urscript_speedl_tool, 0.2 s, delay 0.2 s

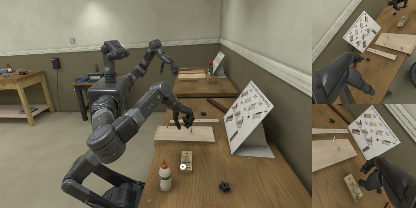R 94 429 790, 0 100 0, 94 0 34, 22, tips 15 28 125, 24 65 125, 7 66 125, -10 40 66, -21 39 59. L 61 302 1342, 0 100 0, -80 0 60, 96, tips 15 12 123, 21 -106 124, 4 -106 125, -13 -107 122, -28 -104 102. Base. Camera 1466, -3 37 93, 100 7 0

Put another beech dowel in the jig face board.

speedl(in_tool([-0.029, -0.008, 0.157, 0.01, 0.03, 0.10]), a=5) # right
rq_move(196) # right
set_thumb([0.000, 0.000, 0.000]) # right
set_index([0.000, 0.000, 0.000]) # right
set_middle([0.000, 0.000, 0.000]) # right
set_ring([0.000, 0.000, 0.000]) # right
set_little([0.000, 0.000, 0.000]) # right
speedl(in_tool([0.000, 0.000, 0.000, 0.00, 0.00, 0.00]), a=5) # left
rq_move(0) # left
set_thumb([0.000, 0.000, 0.000]) # left
set_index([0.000, 0.000, 0.000]) # left
set_middle([0.000, 0.000, 0.000]) # left
set_ring([0.000, 0.000, 0.000]) # left
set_little([0.000, 0.000, 0.000]) # left
set_base([0.000, 0.000, 0.00])
